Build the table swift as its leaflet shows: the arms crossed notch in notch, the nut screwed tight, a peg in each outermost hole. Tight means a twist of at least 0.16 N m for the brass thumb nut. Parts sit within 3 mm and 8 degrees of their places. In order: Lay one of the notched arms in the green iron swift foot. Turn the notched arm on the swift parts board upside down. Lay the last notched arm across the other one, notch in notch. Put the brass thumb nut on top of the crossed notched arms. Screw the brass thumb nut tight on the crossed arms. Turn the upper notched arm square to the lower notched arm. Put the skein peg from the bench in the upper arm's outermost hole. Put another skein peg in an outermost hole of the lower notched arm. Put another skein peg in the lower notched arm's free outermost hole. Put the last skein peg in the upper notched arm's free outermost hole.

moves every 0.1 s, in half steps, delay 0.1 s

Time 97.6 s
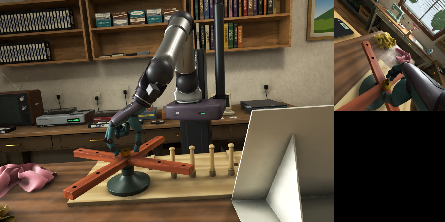C511 R467555408500600500402500479039t515520624i524574625m507573625r490540563l478540555e515459490

R498496500498380500500r500500502l501500502
R498496500498388502500r500500502
R496494501498394502500l500500502
R496494501496396501500r500500501e315552578
R496492501496394499500
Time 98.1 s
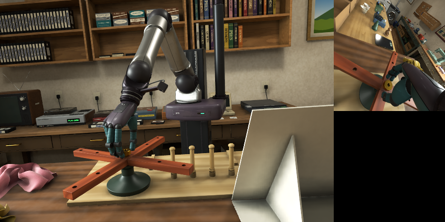C511 R466556408500600502454502411038t515520625i524573625m507573625r490541566l479540558e492454505

R495488503494388499500l501499501
R497486504494382499500
R497486504494376499500
R500492502496372497500
R502498502498368498500
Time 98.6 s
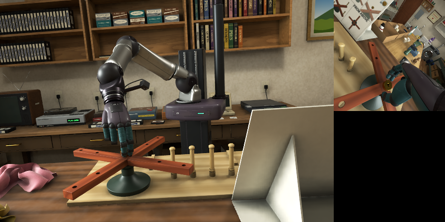C511 R466555408499600502537502407038t515520625i524573625m507573625r490540566l479539560e455479517

R504502503498370498500
R504502501498378498500
R502502498498390500500
R502500498498420500500
R504500501500456500500
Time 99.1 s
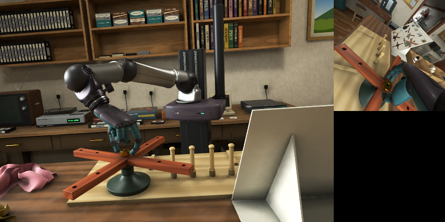C511 R466556408500600500597500474038t515520625i524573625m507573625r490540566l479539560e458502497

hold
hold
hold
Rt500504500i500496500m500497500
Rt500505500i500495500m500490500
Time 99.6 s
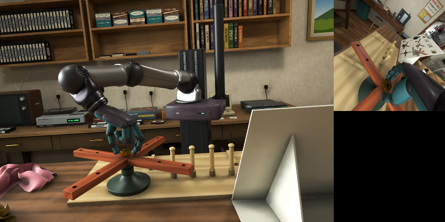C511 R466556408500600500600500493038t515520625i524573625m507573625r490540566l479539560e464505490

Rt500505500i500495500m500495500
Rt500505500i500495500m500495500
Rt500502500i500499500m500499500
Rt501511497i499495499m499495498r500500498l500501499
R502498502t501519494i499493497m499492496r500500497l500500497
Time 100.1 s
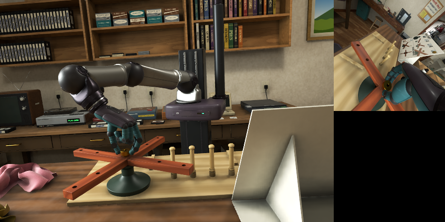C511 R466556408500600501600500493026t515525625i524566625m507566625r490540566l479539560e464505490

Rt501515496i499495499m499494498l501500497
R502496502500502500500t501516495i499494498m500493497r500500497l501500497
R504496503500528500500t501520494i499492498m500491497r500500497
R503496505498564500500t501521493i499491497m500490496r500500497l500500498e435470581
R503496507498594500500t501524492i499490497m499488496r500500497l500500498
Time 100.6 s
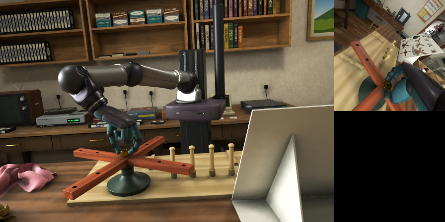C511 R466556408500600501599500489022t516528624i523565625m506564624r490540562l479539556e462504491

R501496504498614500500t501523492l500500498
R501496504498624500500t502522493m500489496r500501497l500501498e465414608
R500496502498630500500t502520494i499492498l500501498
R498498502498628500500t502519494i499493498m500490496r500501498
R498500502498624500500t502517495i499494498m499491497r500501498l500501499
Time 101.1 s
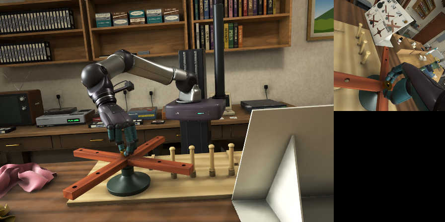C511 R466556408499600501558501419021t514528624i523564625m506565625r490541558l479540553e452488515

R496500499498618500500t502515496i499495499m499492498l500501499
R498500500498610500500t502514496r499501499
R498500500498604502500i499496499r499502499l500501499
R500500500500600502500t502514497
R502500502500602502500
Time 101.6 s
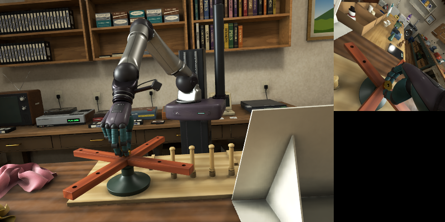C511 R466556407501600501474501403021t514528624i523564625m506564625r490542556l478541551e479458510

R504500503500604502500t503515496m500492497e653490431
R504500503500612502500i500495499
R505500505502622502500t502513496
R505500505501628504500
R508500503502632502500e551574419
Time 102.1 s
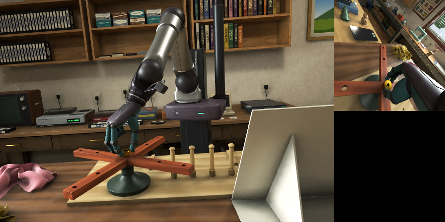C511 R466556408502600499412501453021t516529624i524565625m506565625r490543556l478542550e510456495

R506500503502632502500e525592417
R505500505502632500500t501513497i498493498m500490497
R503500505504626501500
R502500502504618499500
R502500502502594498500m500491497
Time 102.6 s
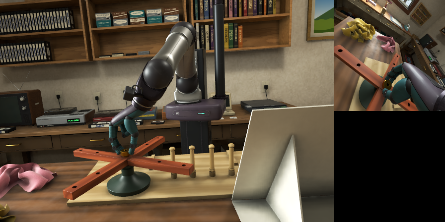C511 R466556408499600499413500549022t516528624i524565625m506565625r490543556l478542550e516475478

R501500504502556498500
R501500504500524498500t500512497i499494499m500492497
Rt500512497i499495499m499493497
Rt500511497
Rt500510497i499496498
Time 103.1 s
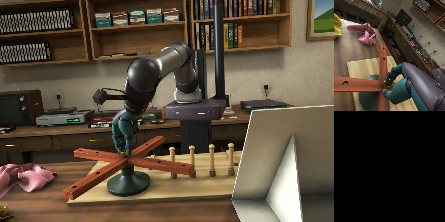C511 R466556407500600500441500581022t516528624i523564625m507564625r490543556l478542550e510490471

Rt500506499i500498499m500496499
R504500503502494500500t500501500i500500501m501500500
R504500503502476500500t500498500i500502500m501502500
R506500503500442500500t500496500i500504500m500504500
R505496505500412500500t499493500i500507500m500508500r500499502l500499501e539394549
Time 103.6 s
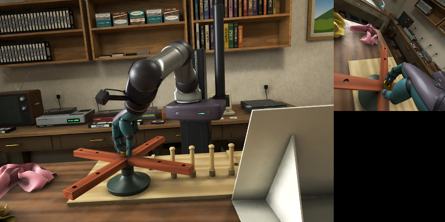C511 R466556407500600500435500576026t516526624i523566625m507566625r490543556l478542550e511489471

R505492505498390500500i500508500m500508500r500498504l500499503
R504492503498378500500t499497500i500505500m500505500r501497505l501497504
R502494502498372502500i500501500m500501500r500499506l501498505
R500494502500370502500l501499502
R498496502500370502500r500500503l500500502
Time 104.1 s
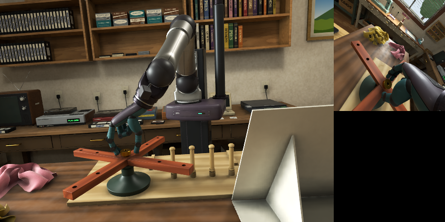C511 R467556408500600500400500500039t515520624i524574625m507574625r490541562l478539556e517465485

R496496501498370500500r500500502l500500502e430444574
R496496499498378500500r500500502
R494496499498386500500r500500502l501500502
R494496499498392502500
R492494501496396501500l500500502e324532575
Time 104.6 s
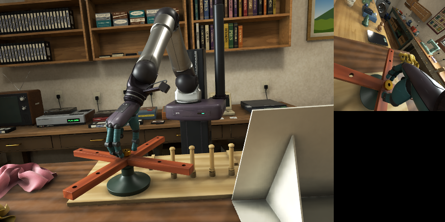C511 R467556407501600502440502420039t515520624i524573625m507573625r490541566l479539558e502454500

R491492503496398499500l500500501
R491490503496396497500
R493488503496390497500
R493488503494382497500
R495490505496374497500
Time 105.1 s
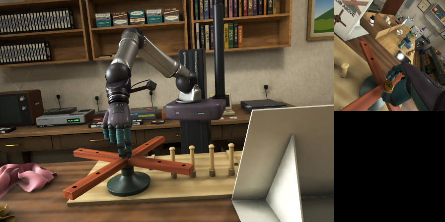C511 R467556408499600502517502402039t515520624i524573625m507573625r490541566l479539559e464468515

R497494506496372497500
R499500504498370498500
R502502502500376498500
R500504502500386498500
R498504502502402498500
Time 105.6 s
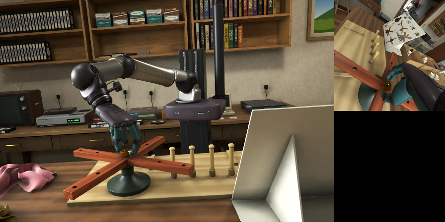C511 R467555408499600500591501457039t515520624i524573625m507573625r490541566l479539559e453497506

R500502502502436498500
R501500504502468498500
hold
hold
R500500502
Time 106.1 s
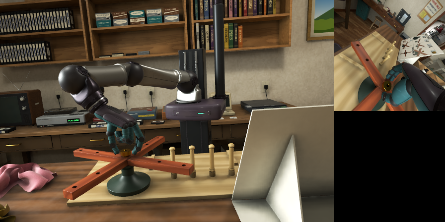C511 R466556408500600500600500493039t515520624i524573625m507573625r490541566l479539559e463505490

hold
hold
Rt500505500i500495500m500495500
hold
Rt500505500i500495500m500495500
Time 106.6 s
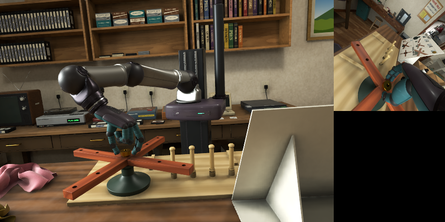C511 R466556407500600500600500493034t515522624i524571626m507571625r490541566l479539559e464505490

Rt500505500i500495500m500495500
Rt499500500i500498500m500498500
Rt501509498i500496499m500497499r500500499l500500499
Rt502519494i499493497m499493497r500500497l501500497
Rt502523493i499491497m499491496
R502498502500508500500t502524492i499489497m499490496r500500497l501501497
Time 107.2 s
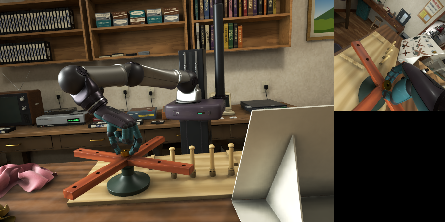C511 R466556408500600501600500493023t515527624i524565625m506565625r490541565l479539558e464505490

R504496503500538500500t502524492i498488497m500489496r500500497l501500498
R505496505500572500500l500500498
R503496505498600500500i498490497m500491497r500500497l500500498
R501496504498618500500t501519495i499493498m500493498l500500498
R499496504498626500500t502518495r500501497l500501498
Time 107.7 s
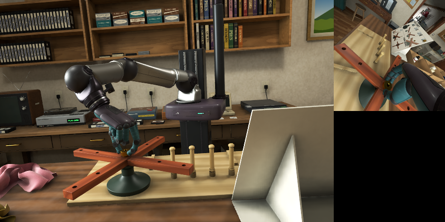C511 R466556408500600501591501459021t515528624i523563625m506564624r490540560l479539554e455498502

R498498502498630500500t502517495i499494498m500493497l500501498
R498500502498628500500t502514496i499495498m500494497r500501498
R498500500498622500500t502511497i499496499m500495498l500501499
R498500500498614500500r499501498l500501499
R498500500498604500500t502514497i499494499m499494498
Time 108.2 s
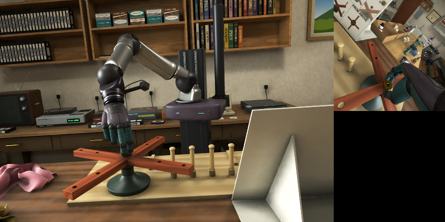C511 R466556408500600501518501402022t514528624i524564625m507565624r490541557l479541552e462471516

R500500500500598502500t503516496m499493498r499501499
R500500500500594502500i499494498
R502500500500594502500r500501500
R504500503500596502500t503515496m500494498
R504500503502606502500
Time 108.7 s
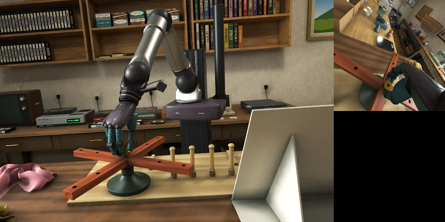C511 R466556407502600500445501416021t514528624i523563625m506565624r490542556l478541551e499453502

R505500505502618502500
R505500505502626502500
R507500505502630502500e557578422
R505502505504632503500e523594419
R505502505504632501500
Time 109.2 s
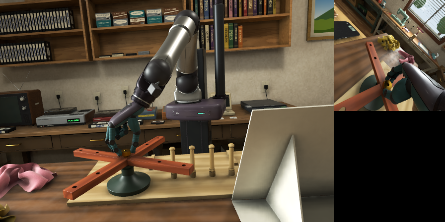C511 R466556407501600498401501490022t516529624i524565625m506565625r490543556l478541551e522462487

R503502505504626499500
R501502504502618498500
R499502504502598498500t500515496i499491498m500492498
R501500504502560498500
hold
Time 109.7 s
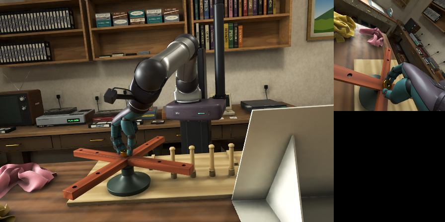C511 R466556407499600499432500574022t516529624i524565625m506565625r490543556l478541551e517486471

Rt501514496i498493498m499493497
R501502504t501512496i498494498m499494497
R501502504500500498500t500511497i498495499m500495498
hold
R503500505500498498500t500507498i500497499m500497499
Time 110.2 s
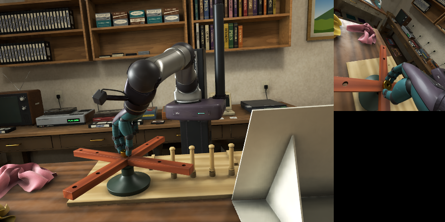C511 R466556407499600500441500581022t516528624i523564625m506565625r490543556l478541551e514491470

R501500504500494498500t500501500i500499500m499499500
R504500503500478500500t500499500i500502500m499502500
R506500503500446500500t500497500i500504500m500504500
R507498505500414500500t499494500i500508500m500507500r500499501l500499501
R505494505500390500500i500507500m500506500r500498504l501498503
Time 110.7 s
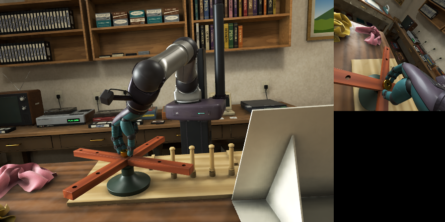C511 R467556407500600500427500568028t516525624i524568625m506568625r490543556l478541551e517486471

R503494505500376500500r500499503l501498505
R502496502500368500500i500501500r500499507l500499503e508392580
R500496502500364500500r500499505l500500502
R500496500498364500500m501501501r500499505l500500502
R498498500498366502500r500500502
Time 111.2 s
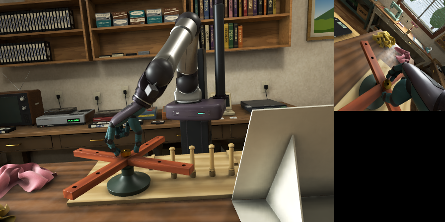C511 R467556408501600501402501481038t515520624i524573625m506573625r490540564l478539556e522462486

R498498500498378502500r500500502l501500502
R496496499498390502500r500500501
R496496499498398502500l500500502
R496494501498404500500l500500502
R496492501496406499500
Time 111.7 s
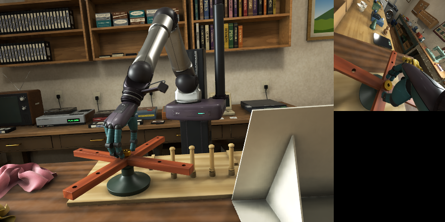C511 R466556407500600502451502413038t515520624i524573625m507574626r490540566l478539559e501453501

R496492501496404499500
R495492503496394499500e313608569
R497492504496386499500
R497492504494378497500
R500494502494378497500
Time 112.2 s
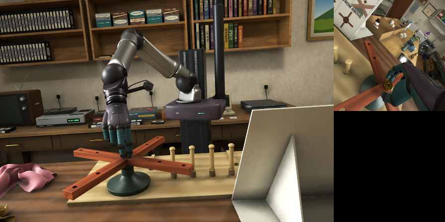C511 R466556408499600502526502404038t515520624i524573625m507574626r490540566l478539560e464469515

R500498502496412497500
hold
R502498502498484500500
hold
hold
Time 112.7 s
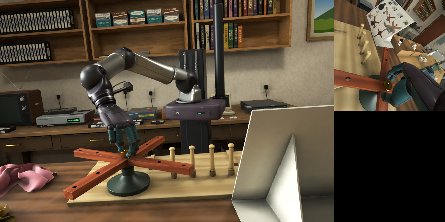C511 R466556408500600500568500427038t515520624i524573625m507574626r490540566l478539560e453488513

R500498500t500505500i500495500m500494500
hold
Rt500505500i500495500m500494500
Rt500504500i500495500m500494500
Rt500504500i500495500m500494500
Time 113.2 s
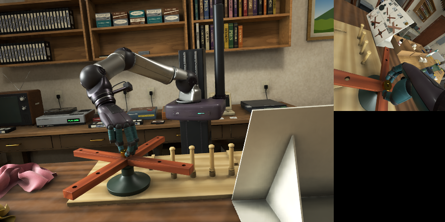C511 R466556408500600500568500427028t515525624i524568625m507567626r490540566l478539560e452489512

Rt500499500i500495500m500494500
R502498502500506500500m500499499
R500498502500536500500t501513497i499495498m499493497r500500499l500500499
R497500504500570500500t502527492i498490497m499488495r500500497l501500497
R497498504500594500500t504535487i498486495m499484493
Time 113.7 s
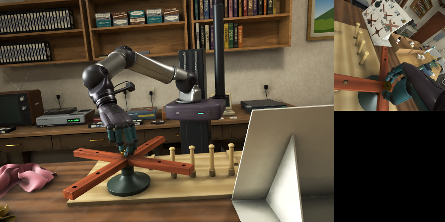C511 R466556407500600500559500419022t515526624i524563625m506564626r490540566l478539559e453487513

R498500502500602500500t502525491i498489496m499487494r500500497l501501497
R500502500500604500500t502523492r500500497l501500498
R500502500500602500500t502521493i498490497m499488495r500500497l500500498
R502502502500598500500t502524492m500488495r500500497l500500498
R501502504500592500500t502527490i498489496m500487494r500500497l500500498
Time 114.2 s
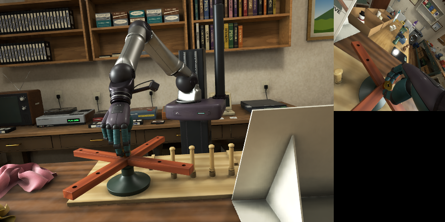C511 R466556407501600501486501401021t515527624i524562625m506563625r490540561l479540555e473462512

R503498505498574502500t503530489i498487496m500485494l500501498
R501498504500544502500t504531488i498486495m499484493r500501498l500501498
Rt506531488i498487495r500501498
Rm499482492l500501499
hold
